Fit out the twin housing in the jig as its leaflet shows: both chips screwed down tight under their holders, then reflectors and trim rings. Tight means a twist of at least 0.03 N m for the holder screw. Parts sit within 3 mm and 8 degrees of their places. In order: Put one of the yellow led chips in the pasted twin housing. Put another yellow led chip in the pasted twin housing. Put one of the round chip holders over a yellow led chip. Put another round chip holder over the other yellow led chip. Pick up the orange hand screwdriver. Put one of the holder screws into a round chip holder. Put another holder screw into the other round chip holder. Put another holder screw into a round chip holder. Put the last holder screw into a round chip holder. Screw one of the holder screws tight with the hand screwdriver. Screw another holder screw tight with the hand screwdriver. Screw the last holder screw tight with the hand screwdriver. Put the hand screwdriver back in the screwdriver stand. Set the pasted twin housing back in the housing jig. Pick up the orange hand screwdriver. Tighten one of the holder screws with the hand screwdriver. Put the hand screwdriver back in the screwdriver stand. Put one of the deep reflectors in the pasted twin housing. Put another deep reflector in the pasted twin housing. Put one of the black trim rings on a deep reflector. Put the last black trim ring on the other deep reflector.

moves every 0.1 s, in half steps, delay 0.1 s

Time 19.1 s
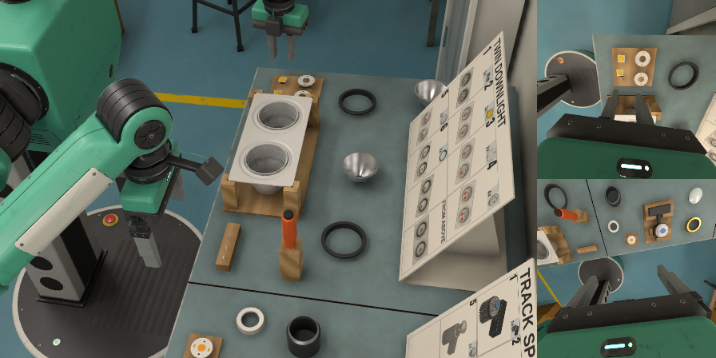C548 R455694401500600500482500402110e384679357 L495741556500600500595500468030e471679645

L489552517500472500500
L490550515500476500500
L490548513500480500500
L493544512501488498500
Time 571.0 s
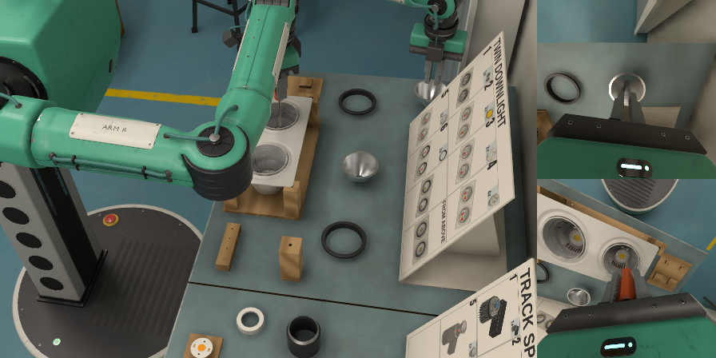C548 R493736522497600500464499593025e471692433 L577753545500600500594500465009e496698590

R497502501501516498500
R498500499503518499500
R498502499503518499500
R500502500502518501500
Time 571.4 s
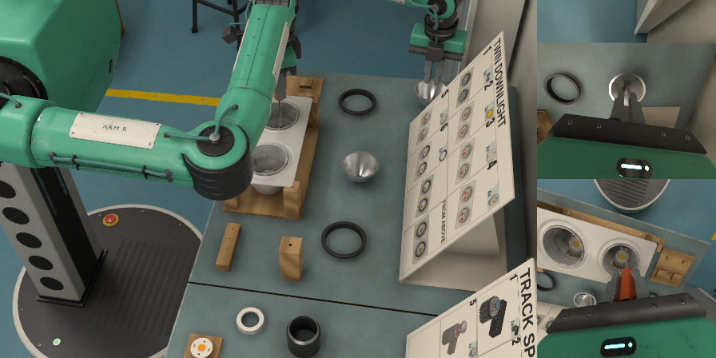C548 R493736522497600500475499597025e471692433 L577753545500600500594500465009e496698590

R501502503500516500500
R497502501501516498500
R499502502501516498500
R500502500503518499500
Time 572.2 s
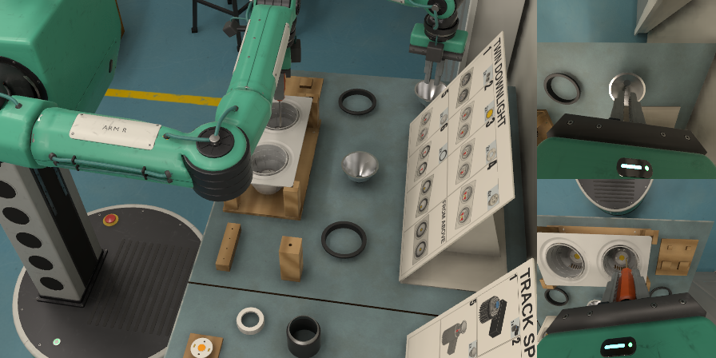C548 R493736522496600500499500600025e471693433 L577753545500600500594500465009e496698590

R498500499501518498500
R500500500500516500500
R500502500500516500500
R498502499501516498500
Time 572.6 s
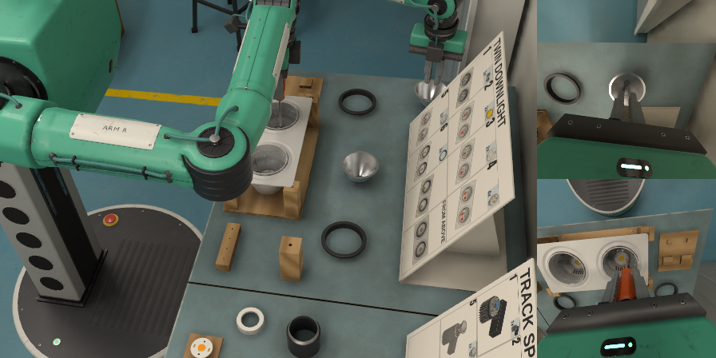C548 R493737522497600500511500599025e471693433 L577753545500600500594500465009e496698590

R498502499501516498500
R498500499501518498500
R500502500500518500500
R498502499501516498500
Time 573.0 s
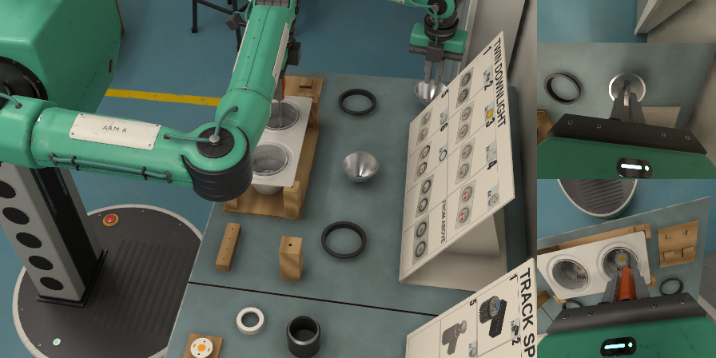C548 R493737522497600501524500597025e471693433 L577753545500600500594500465009e496698590

R498502499501516498500
R498502499501516498500
R500500500500518500500
R500502500500518500500
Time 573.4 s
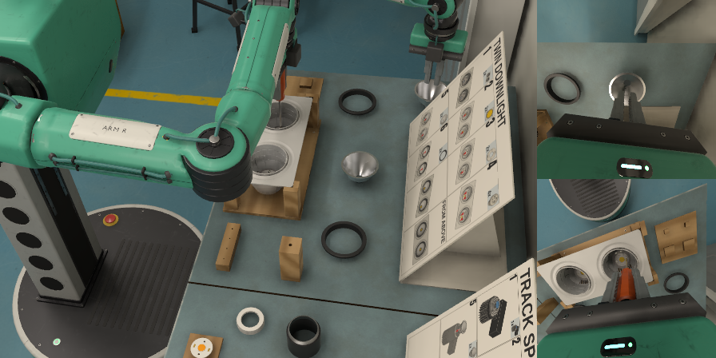C548 R493737522497600501535500594025e471693433 L577753545500600500594500465009e496698590

R498502499501516498500
R498502499501516498500
R498500499501516498500
R498502499501518498500
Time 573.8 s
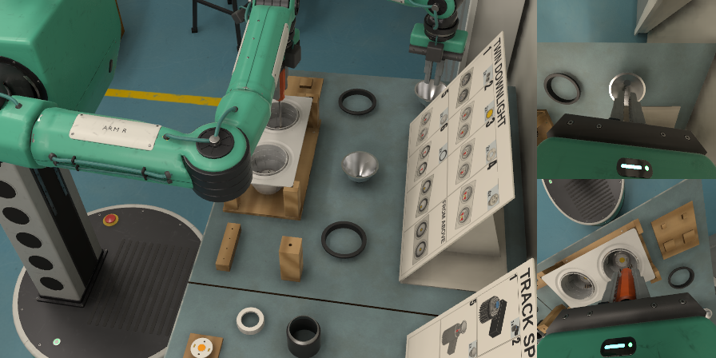C548 R493737523497600501546500589025e471693433 L577753545500600500594500465009e496698590

R498502499501518498500
R501502498502516501500
R501502498502516501500
R498502499501516498500
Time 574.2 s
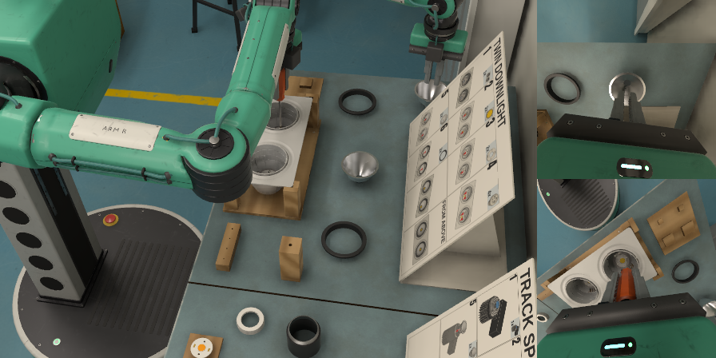C548 R493737522497600502557500582025e471693433 L577753545500600500594500465009e496698590

R498500499501514498500
hold
hold
hold
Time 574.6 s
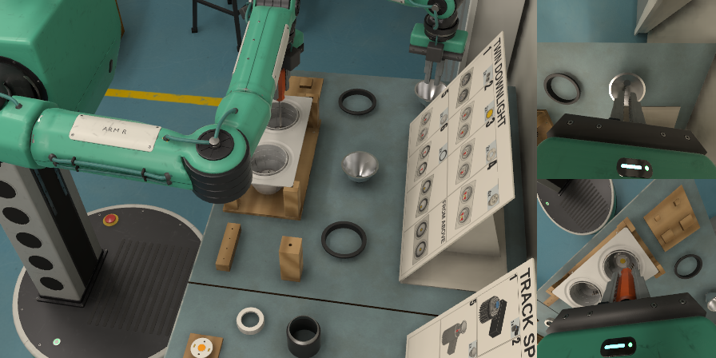C548 R493737522497600502563500578025e471693432 L577753545500600500594500465009e496698590

R498496499500500500500
R498494499
R498492499
R496492500499500497500
R494492500
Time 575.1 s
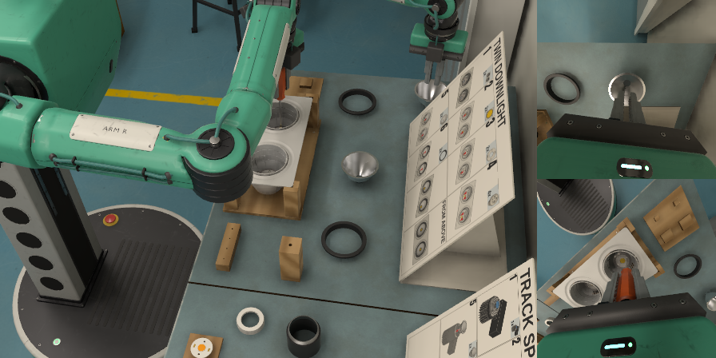C548 R493736523497600502563500578025e471693433 L578753545500600500594500465009e496698590

hold
hold
hold
R499498497500480500500
R499498497500446500500
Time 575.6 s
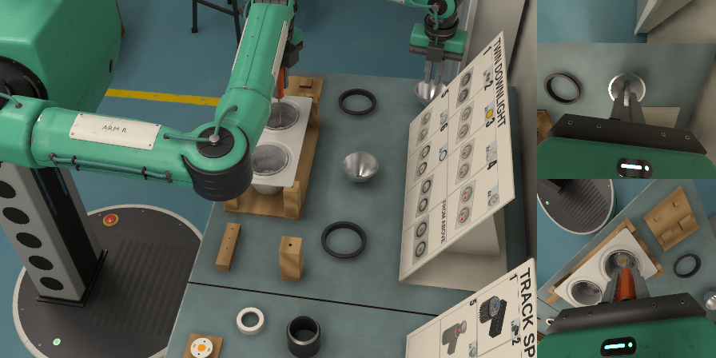C548 R493735523498600501563500578025e471692433 L578753545500600500594500465009e496698590

R498498499500420500500
R499498502500412500500
R496498499501412498500
R496498499501412498500
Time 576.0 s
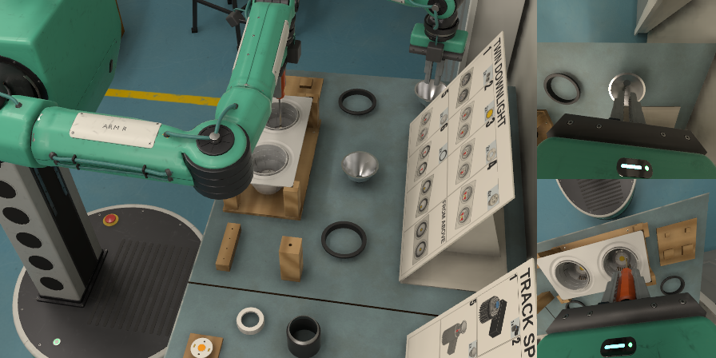C548 R493735523497600500518501598025e471692434 L578753545500600500594500465009e496698590

R497498497501412498500
R498498499500412500500
R498498499500412500500
R498498499500410500500
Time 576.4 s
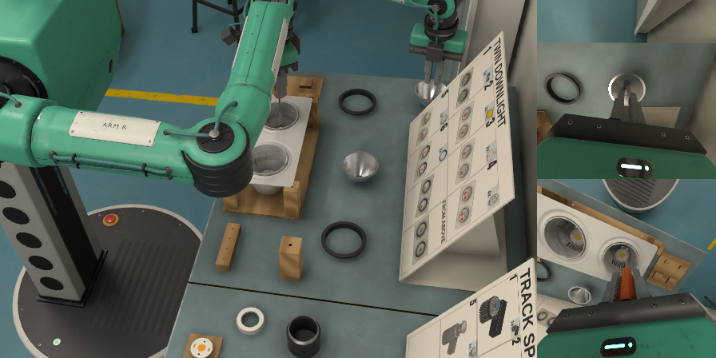C548 R493735523498600499455500589025e471691434 L577753545500600500594500465009e496698590

R500498496502410501500
R500498496502410501500
R496498499501412498500
R496500499501412498500
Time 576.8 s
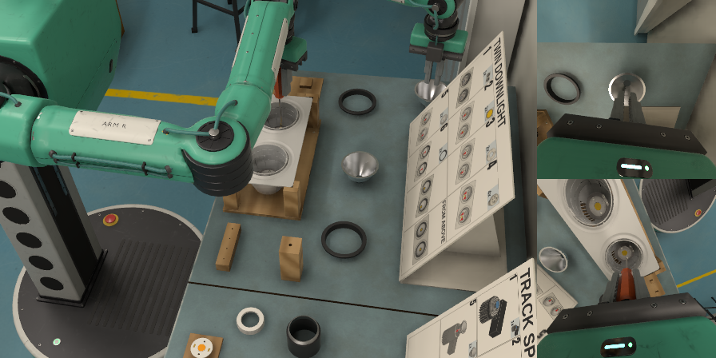C548 R493735522499600499409500542025e471690434 L578753545500600500594500465009e496698590

R498498499500412500500
R500498500500412500500
R500498500500430500500
R498498499500464500500
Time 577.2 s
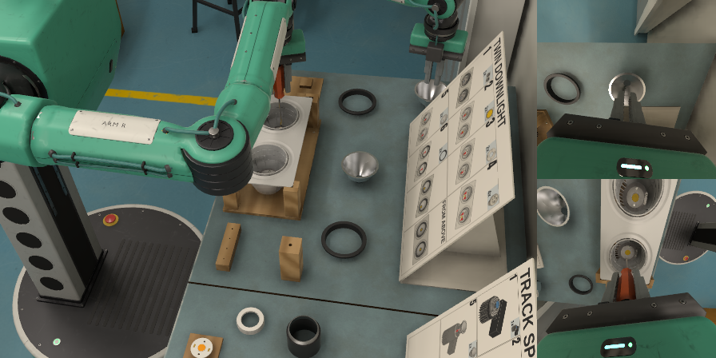C548 R494735523500600499402500480025e471690434 L577753545500600500594500465009e496698590

R496498499500490500500
hold
hold
hold
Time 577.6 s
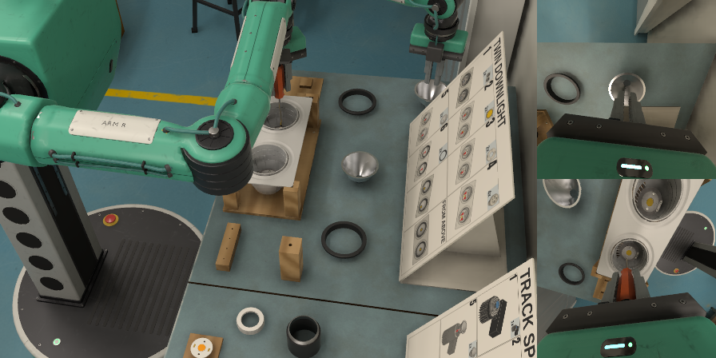C548 R493736523501600499407500464025e471690434 L578753545500600500594500465009e496698590

hold
R499496497
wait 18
R498500499
R498502499
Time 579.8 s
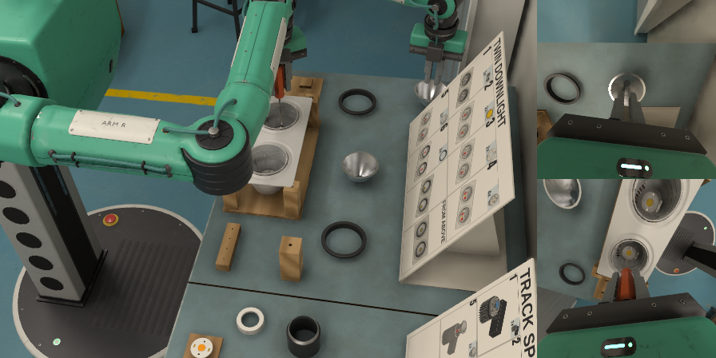C548 R494735522501600499407500464025e471690434 L578753545500600500594500465009e496698590

R496502499
R496502499
R498504499
R498504499
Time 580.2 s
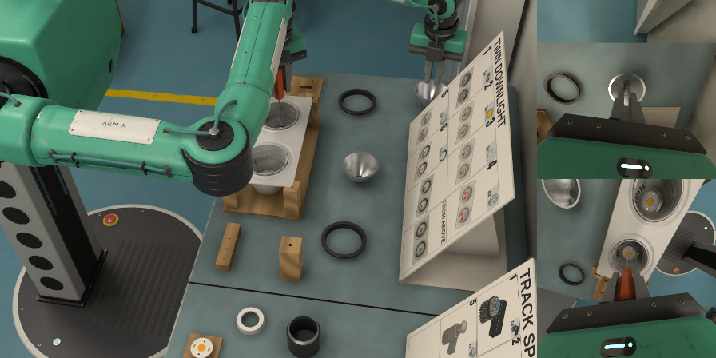C548 R494736522501600498407500464025e471690434 L578753545500600500594500465009e496698590

R498504499
hold
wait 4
R496502499
hold
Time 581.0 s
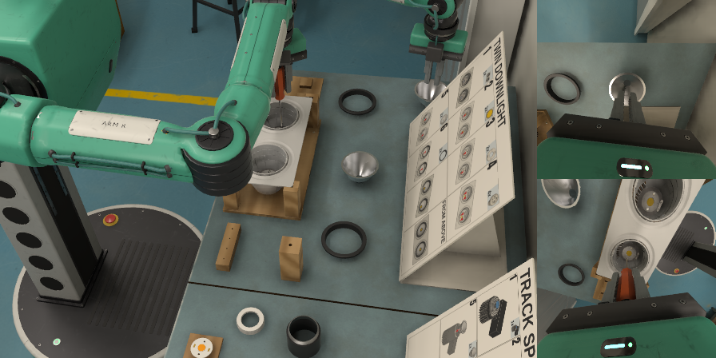C548 R494737523501600498407500464025e471690434 L577753545500600500594500465009e496698590

hold
hold
R498504499
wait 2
R498498499
R498496499
R498494499
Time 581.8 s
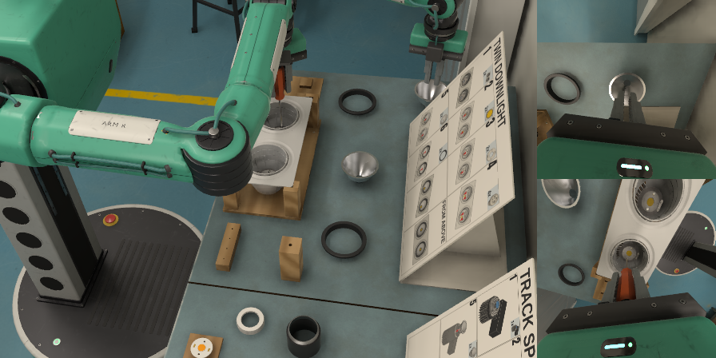C548 R494736523501600498407500464025e471690434 L577753545500600500594500465009e496698590

R496492499
R496492499
R499494497
R499496497
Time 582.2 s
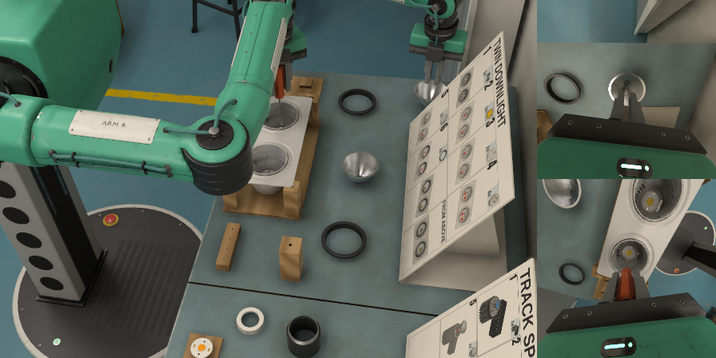C548 R494736523501600499407500464025e471690434 L577753545500600500594500465009e496698590

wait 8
R496498499
hold
R494498498
hold
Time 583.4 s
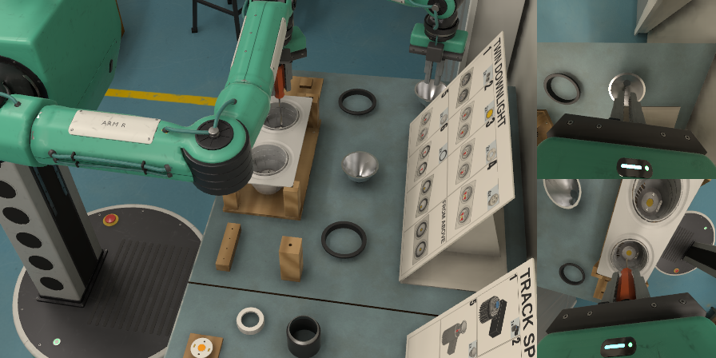C548 R494735522501600499407500464025e471689434 L578753545500600500594500465009e496698590

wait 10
R496498499
hold
hold
hold
hold
hold
R498500499
R498502499
R498504499
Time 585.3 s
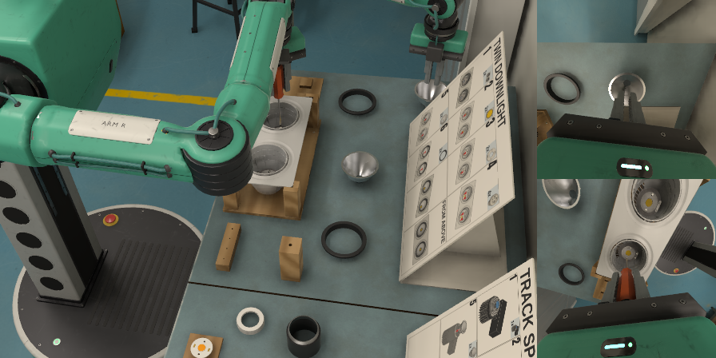C548 R493736522501600499407500464025e471690433 L578753545500600500594500465009e496698590

R496504499
R496504499
R496502499
R500504500499500502500
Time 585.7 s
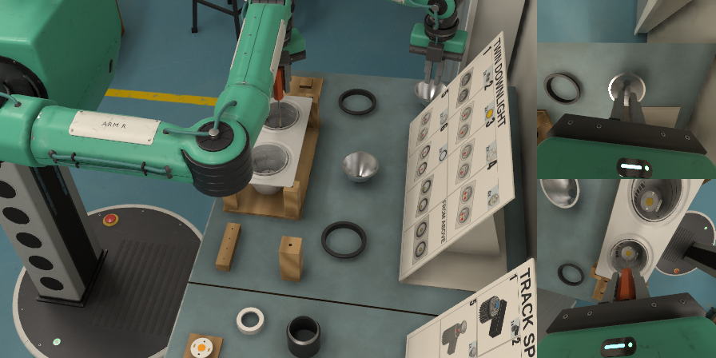C548 R493737522501600499407500464025e471690433 L578753545500600500594500465009e496698590

hold
R498502499500500500500
hold
hold
